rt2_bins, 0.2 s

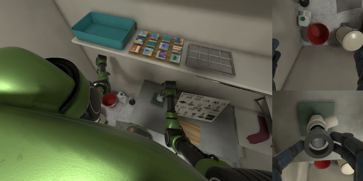R 568 -32 222, -3 -1 -100, -99 -15 3, 42, tips 0 -29 144, 12 29 146, -12 30 146. L 442 593 199, 0 0 -100, -100 0 0, 126, tips 0 75 145, 12 -74 147, -12 -74 147. Base. Camera 91 31 1029, 41 20 -89, 45 -89 0

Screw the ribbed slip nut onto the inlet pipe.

0 127 128 124 128 128 128 200 128 128 128 128 128 128 128 128 128 128 128 128 128 128 128 0 128 128 128 128 128 128 128 128 128 128 128 128
